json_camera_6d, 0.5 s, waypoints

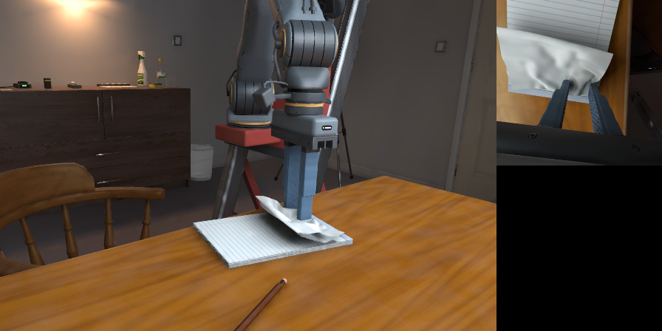R 86 75 716, -3 97 24, -45 -23 87, 33. Camera 264, 3 -97 -24
{"arm": {"position": [0.086, 0.075, 0.716], "rotation": [-0.895, 0.081, -0.439, -0.445, -0.230, 0.865], "gripper": 0.033}}

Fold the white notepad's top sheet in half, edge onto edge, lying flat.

{"arm": {"position": [0.087, 0.072, 0.714], "rotation": [-0.895, 0.086, -0.437, -0.445, -0.221, 0.868], "gripper": 0.032}}
